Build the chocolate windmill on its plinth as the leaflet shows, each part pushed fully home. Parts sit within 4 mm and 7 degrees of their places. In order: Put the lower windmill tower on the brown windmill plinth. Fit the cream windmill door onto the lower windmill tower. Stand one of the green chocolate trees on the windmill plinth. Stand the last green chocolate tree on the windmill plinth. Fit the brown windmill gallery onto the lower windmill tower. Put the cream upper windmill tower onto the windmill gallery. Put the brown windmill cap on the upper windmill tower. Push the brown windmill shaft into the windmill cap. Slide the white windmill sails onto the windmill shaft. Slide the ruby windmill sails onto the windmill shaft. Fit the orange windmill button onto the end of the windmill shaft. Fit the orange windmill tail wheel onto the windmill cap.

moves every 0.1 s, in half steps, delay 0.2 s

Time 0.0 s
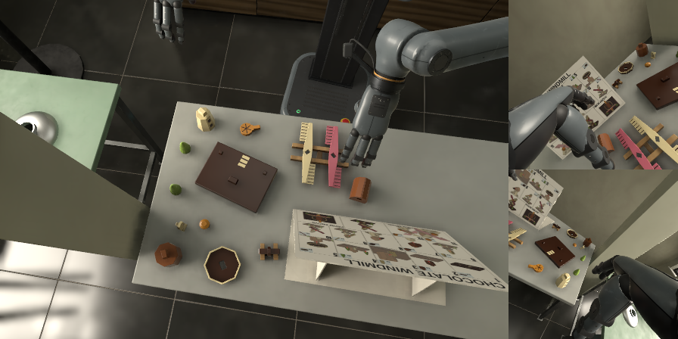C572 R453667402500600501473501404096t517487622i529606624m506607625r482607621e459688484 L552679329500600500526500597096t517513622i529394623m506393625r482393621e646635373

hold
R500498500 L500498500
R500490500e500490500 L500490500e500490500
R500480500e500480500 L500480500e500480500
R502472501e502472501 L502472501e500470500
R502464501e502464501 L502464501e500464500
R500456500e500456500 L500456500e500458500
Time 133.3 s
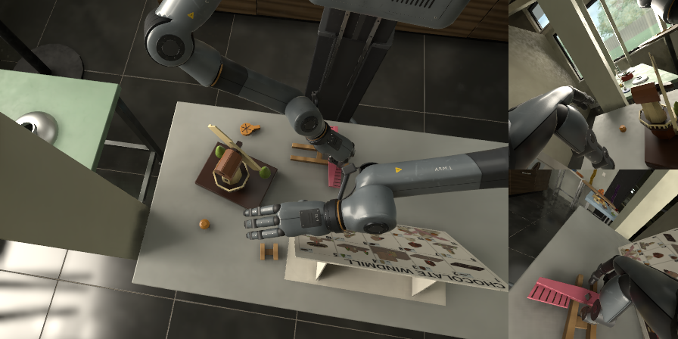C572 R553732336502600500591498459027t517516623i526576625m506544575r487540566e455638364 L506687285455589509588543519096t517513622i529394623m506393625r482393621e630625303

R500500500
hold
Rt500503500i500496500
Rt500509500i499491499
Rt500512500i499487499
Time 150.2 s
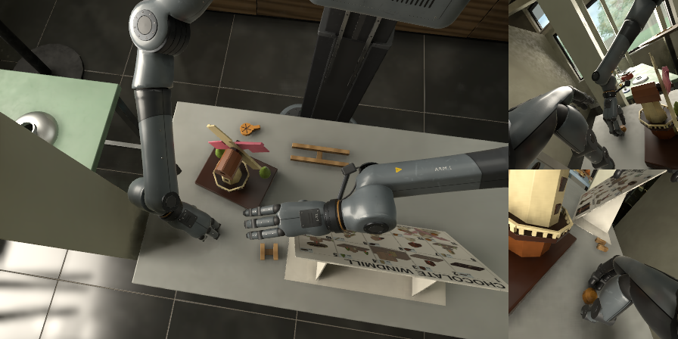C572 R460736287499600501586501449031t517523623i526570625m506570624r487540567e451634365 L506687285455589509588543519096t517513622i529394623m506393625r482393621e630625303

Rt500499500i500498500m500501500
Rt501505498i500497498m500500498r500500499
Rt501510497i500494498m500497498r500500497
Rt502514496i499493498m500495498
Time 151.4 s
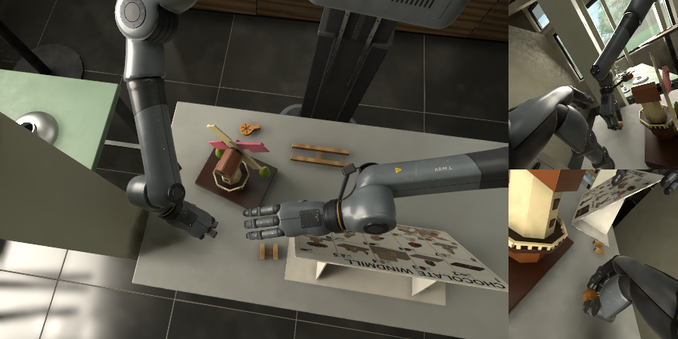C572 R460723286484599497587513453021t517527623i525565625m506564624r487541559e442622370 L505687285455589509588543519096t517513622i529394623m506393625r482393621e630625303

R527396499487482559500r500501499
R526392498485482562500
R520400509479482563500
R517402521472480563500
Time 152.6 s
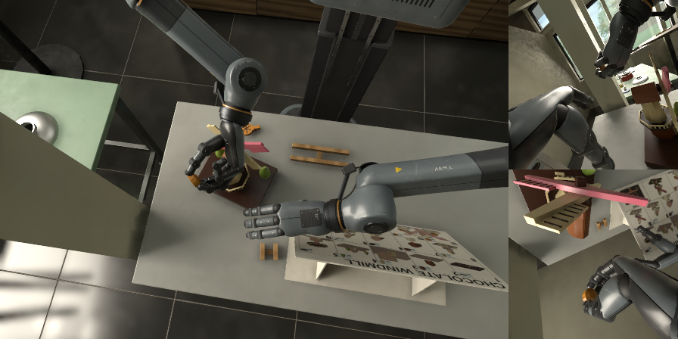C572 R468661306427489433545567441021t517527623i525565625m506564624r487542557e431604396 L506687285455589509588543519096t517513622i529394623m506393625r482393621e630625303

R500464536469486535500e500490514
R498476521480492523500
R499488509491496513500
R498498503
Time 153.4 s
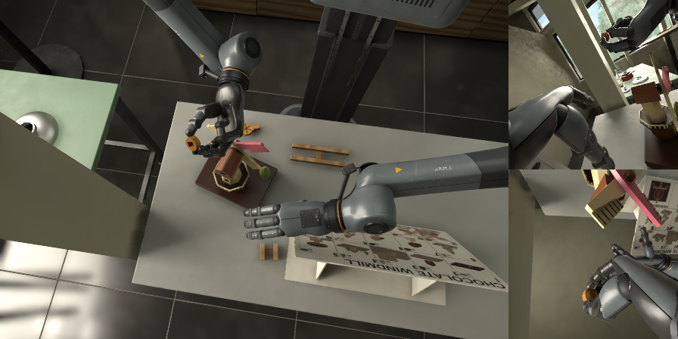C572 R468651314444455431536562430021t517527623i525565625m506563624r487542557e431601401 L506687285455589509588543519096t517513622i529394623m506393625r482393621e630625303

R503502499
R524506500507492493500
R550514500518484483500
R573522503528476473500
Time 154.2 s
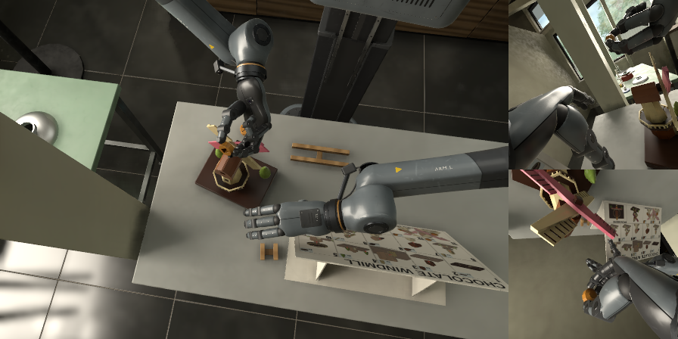C572 R489658314455488412565563458021t517527623i525565625m506563624r487542557e431599401 L506687285455589509588543519096t517513622i529394623m506393625r482393621e630625303

R601530501539464461500e497498472
R601520503536464457500
R602510506535464456500
R599494514530466455500
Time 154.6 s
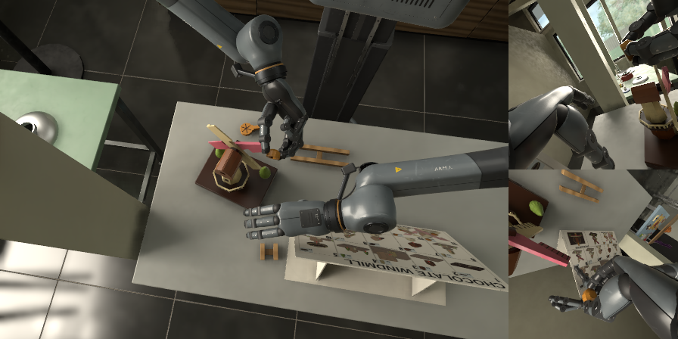C572 R515666315486528405590544499021t517527623i525565625m506563624r487542557e431600396 L506687285455589509588543519096t517513622i529394623m506393625r482393621e630625303

R602478521528466451500
R600470524526468450500
R600470524526468450500
R594468522523470448500
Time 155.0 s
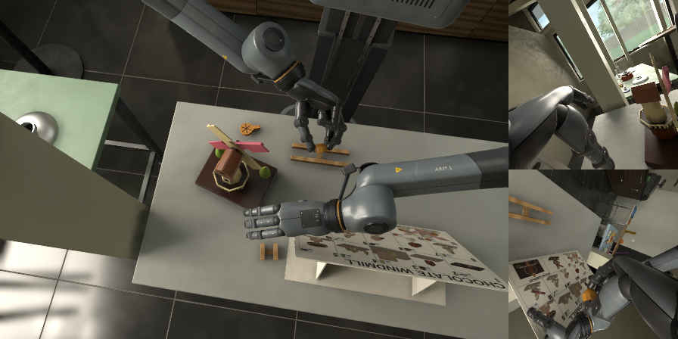C572 R539662321522546414596507528021t517527623i525565625m506563624r487542557e432606393 L506687285455589509588543519096t517513622i529394623m506393625r482393621e630625303

R584466516520472446500
R567468509516480441500
R552470501513486434500
R533476494509494429500
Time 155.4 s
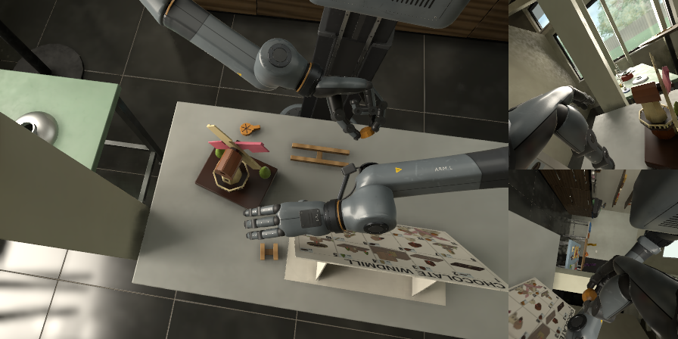C572 R557654324556541428583463542021t517527623i525565625m506563624r487542557e440630399 L506687285455589509588543519096t517513622i529394623m506393625r482393621e630625303

R519480486506502424500
R507484483504508426500
R494490484502512429500
R472498488500518435500
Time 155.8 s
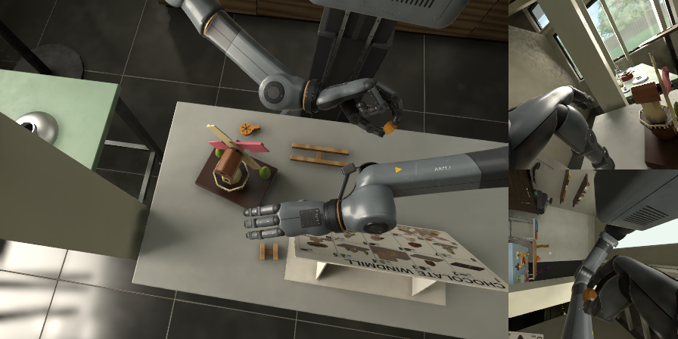C572 R560648321569509428550423539020t517527623i525564625m506563624r487542557e461653413 L506687285455589509588543519096t517513622i529394623m506393625r482393621e630625303

R448506491500524442500
R423514496500530450500e562510551
R406520499500536454500e553502550
R403528507500538461500
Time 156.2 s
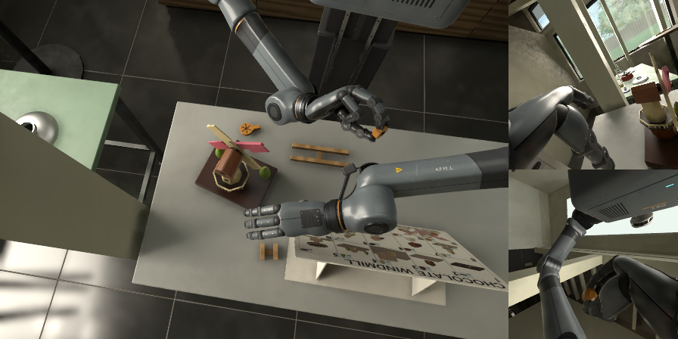C572 R545649319552482416521408532020t517527623i525564625m506563624r487542557e478659425 L506687285455589509588543519096t517513622i529394623m506393625r482393621e630625303

R411538514502540468500
R421550521507540476500
R428562531510540482500
R435568538511540488500
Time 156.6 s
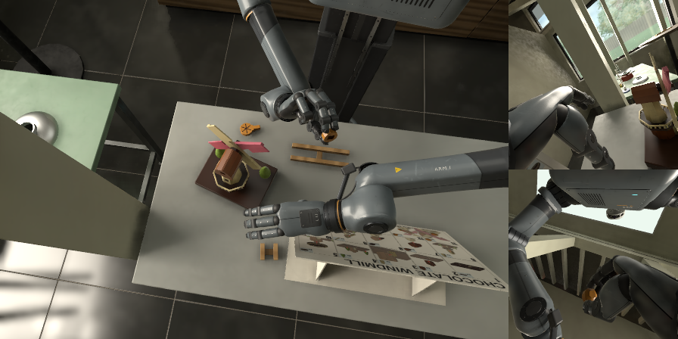C572 R525658322520477405508404525020t517527623i525564625m506563624r487542557e489657435 L506687285455589509588543519096t517513622i529394623m506393625r482393621e630625303

R438572542512538489500t500512497m500496499r500501499
R438576542512538489500
R439576541513540492500
R440574542513540492500
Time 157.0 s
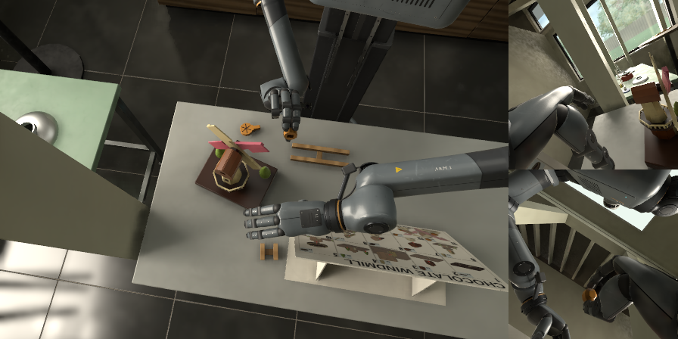C572 R509674332489485402505401515020t516527623i525564625m506564624r486543556e499655443 L506687285455589509588543519096t517513622i529394623m506393625r482393621e630625303

R440574542514538490500
R444568532513534492500
R449558519510528492500
R459540504506520494500e500510483
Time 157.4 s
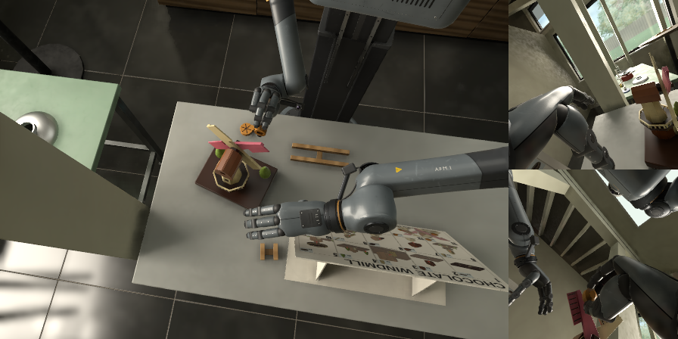C572 R495690340462495408502400505020t516527623i525564625m506564624r486543556e507654443 L506687285455589509588543519096t517513622i529394623m506393625r482393621e630625303

R471524493505514496500e481510485
R479514488e482506490
R489504488
R496500492
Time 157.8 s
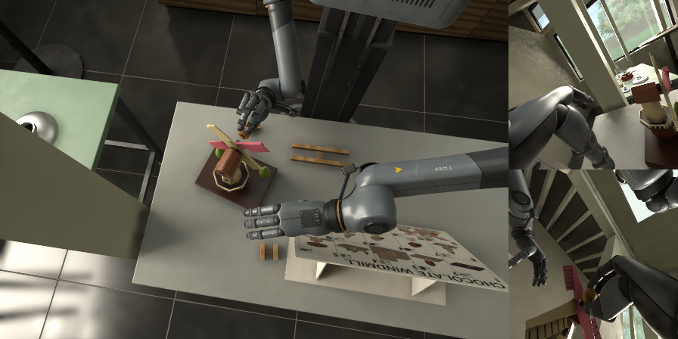C572 R489695339454498411500400502020t516527623i525564625m506564624r486543556e505657440 L506687285455589509588543519096t517513622i529394623m506393625r482393621e630625303

hold
Rt503512497m500495498
hold
hold
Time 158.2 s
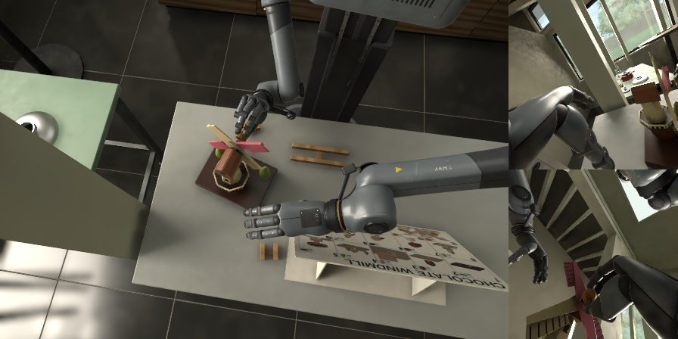C572 R488695338454499411500400502020t516527623i525564625m506564624r486543556e505657439 L506687285455589509588543519096t517513622i529394623m506393625r482393621e630625303

hold
R498502496496500502500
R496502492
R494500491497498501500
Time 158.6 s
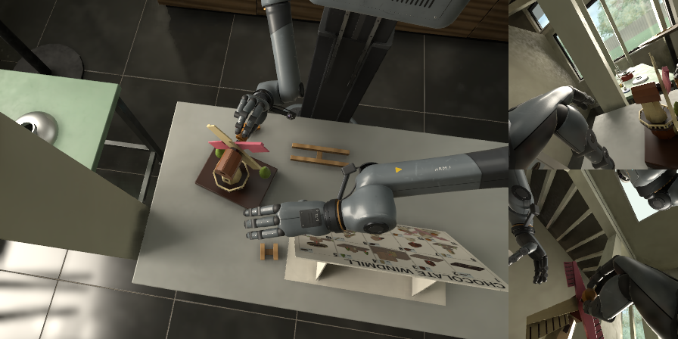C572 R488695337455497411501400503020t517527623i525564625m506563624r486543556e505657439 L506687285455589509588543519096t517513622i529394623m506393625r482393621e630625303

R496500492
R497500493
R497500493
R497500493
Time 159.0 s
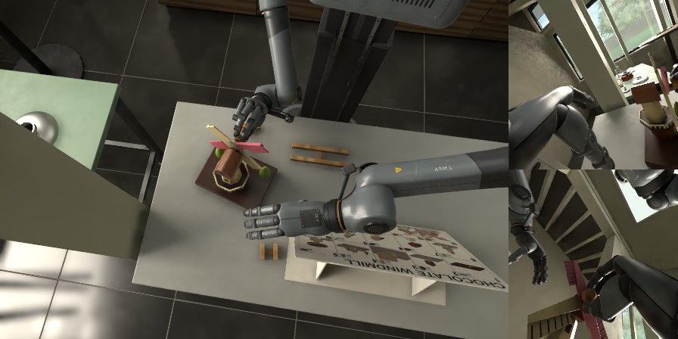C572 R487695336455496411500400504020t517527623i525564625m506563624r486543556e504658437 L506687285455589509588543519096t517513622i529394623m506393625r482393621e630625303

R498500492
R497500493
R498500496
hold
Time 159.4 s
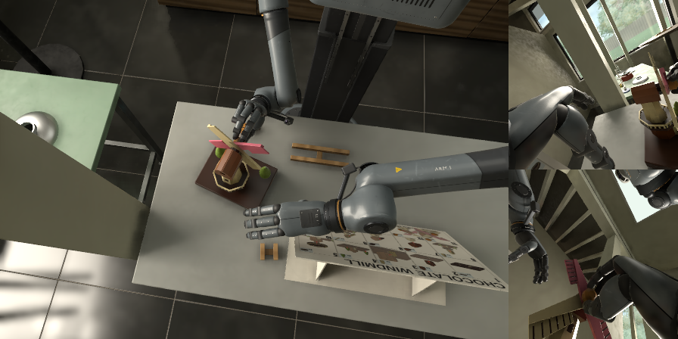C572 R487695334455496411500400504020t517527623i525564625m506563624r486543556e504659436 L506687285455589509588543519096t517513622i529394623m506393625r482393621e630625303

hold
Rt500506499i500496499m500497499
Rt500501500i500499500m500499500
Rt500499500i500501500m500501500
Rt500499500i500502500m500502500
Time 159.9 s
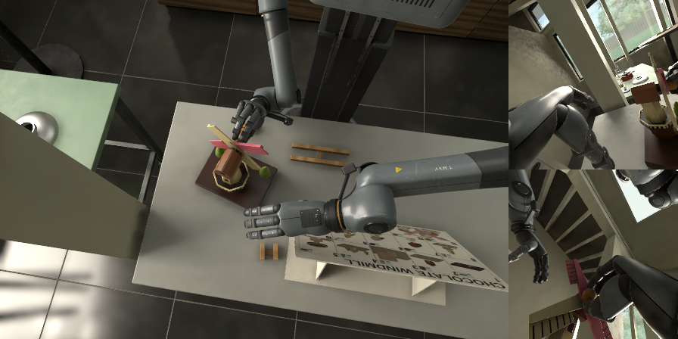C572 R487695334455496411500400504021t517526623i525565625m506563624r486543556e504659436 L506687285455589509588543519096t517513622i529394623m506393625r482393621e630625303

Rt500498500i500502500m500503500
Rt500498500i500503500m500503500
Rt500492500i501509500m500509500r500499503
Rt500492500m500509500r500499505
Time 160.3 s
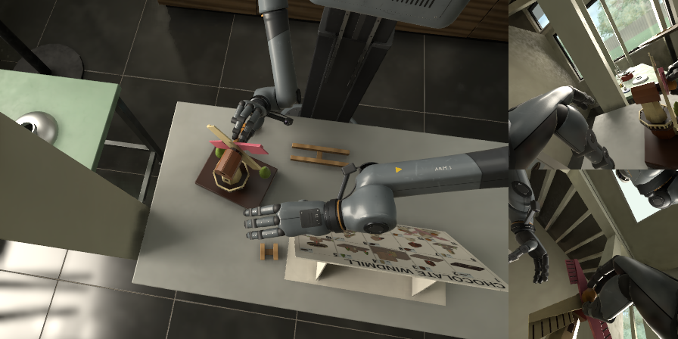C572 R487695334455496411500400504026t517524624i525567625m506566624r486543556e504659436 L506687285455589509588543519096t517513622i529394623m506393625r482393621e630625303

Rt500495500r500499505
Rt500499500r500499505
Rr500499505
Rr500499504
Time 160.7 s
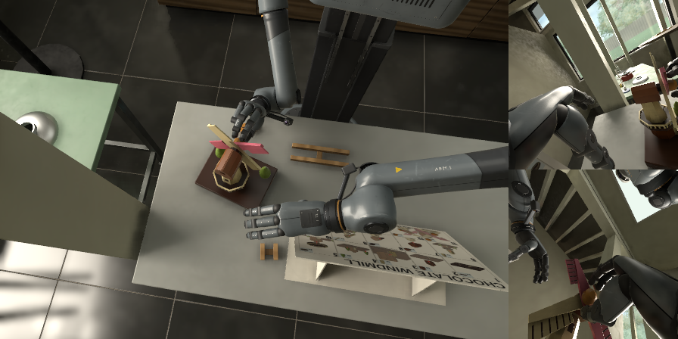C572 R487695334455496411501400504042t517518624i526575625m506575624r487541562e504659436 L506687285455589509588543519096t517513622i529394623m506393625r482393621e630625303

R504500505r500499503
R509500516
R514500526
R518500534
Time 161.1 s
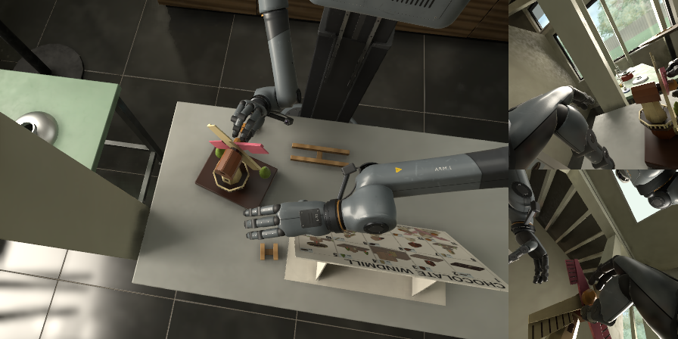C572 R488696336455496411500400504041t517518624i526575625m506575624r487540567e504658437 L506687285455589509588543519096t517513622i529394623m506393625r482393621e630625303

R518498534
R514500529
R510500521
R505500511
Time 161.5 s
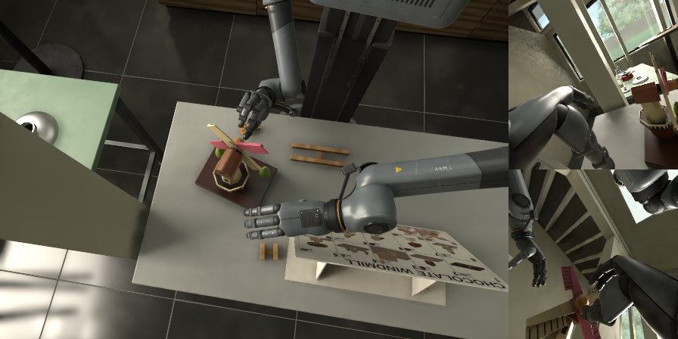C572 R491695342455496411500400504041t517518624i526575625m506575624r487540567e506656441 L506687285455589509588543519096t517513622i529394623m506393625r482393621e630625303

R502500504
hold
hold
hold
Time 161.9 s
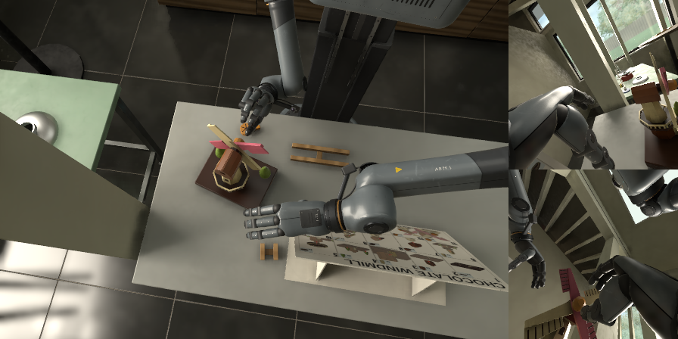C572 R492695344455496411501400504041t517518624i526575625m506575624r487540567e506656442 L506687285455589509588543519096t517513622i529394623m506393625r482393621e630625303

R516504491508484496500t500495500i500505500m500505500 L530494506505492513500
R533508479517466490500t500491500i501509500m500509500 L561488510508484527500
R551510474525452485500 L591490508509478537500
R561512471528442483500 L608494505507476543500
R562516465531436482500 L616506499501476544500
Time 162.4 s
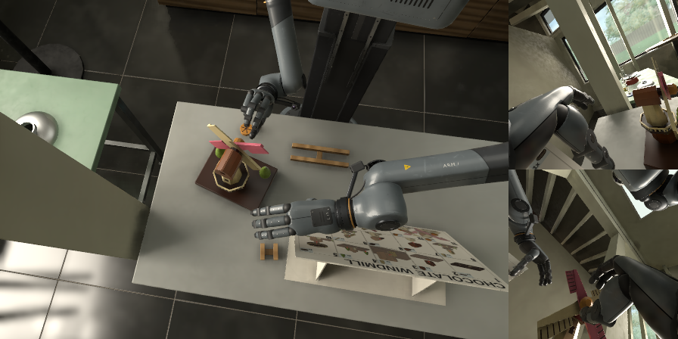C572 R497697341471506404495400495054t517512624i527582625m506582625r487540567e501653445 L513685286443582508580554528096t517513622i529394623m506393625r482393621e644635316

R561518459535432480500e412486491 L613520490497476544500
R558524467540436481500e409484484 L599530485493478539500
R556528478544442484500 L584532482491480530500
R554534495553448490500 L561524485493486522500
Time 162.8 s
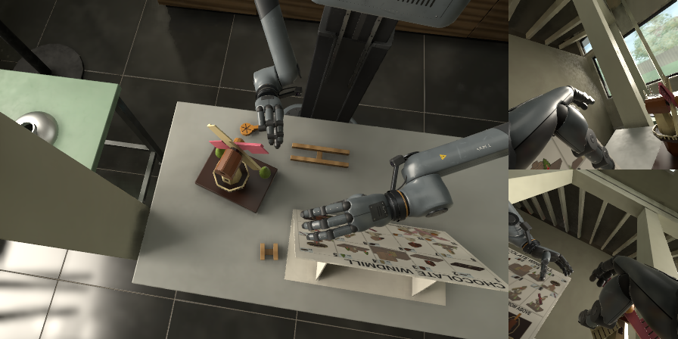C572 R514703332525534409491408463059t517509624i527584625m506584624r487540567e484650444 L540687285418556494550577540096t517513622i529394623m506393625r482393621e658641337

R550538512560452497500 L542516492495492514500
R543544526565460503500 L519508496497496508500
R534548535568466507500 L506504499
R519544540570478511500
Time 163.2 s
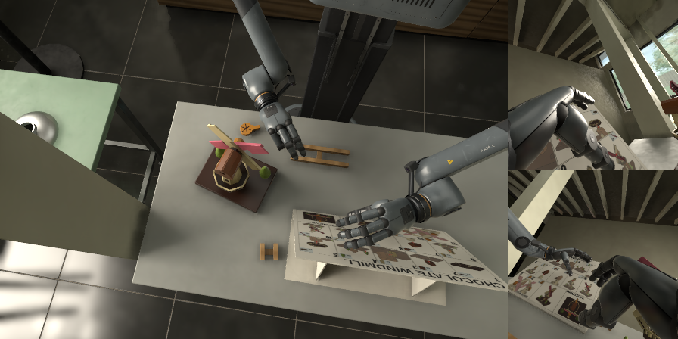C572 R526712335553565445508432427059t517509624i527584625m506584624r487540567e470645441 L549690282412546485537584540096t517513622i529394623m506393625r482393621e659643341

R499540538565492518500
R478530540561508524500
R456522540555520533500
R434512540544530535500
